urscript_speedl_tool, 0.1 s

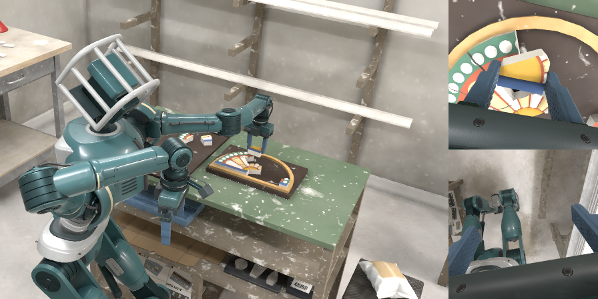R -60 828 1043, 0 100 0, -20 0 -98, 110. L 220 1060 1872, 0 100 0, 88 0 -47, 53. Base. Camera 1965, 4 50 87, 100 -8 0

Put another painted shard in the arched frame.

speedl(in_tool([0.000, 0.000, 0.000, 0.00, 0.00, 0.00]), a=5) # right
rq_move(0) # right
speedl(in_tool([0.000, 0.000, 0.000, 0.00, 0.00, 0.00]), a=5) # left
rq_move(152) # left
set_base([0.034, -0.161, 0.00])
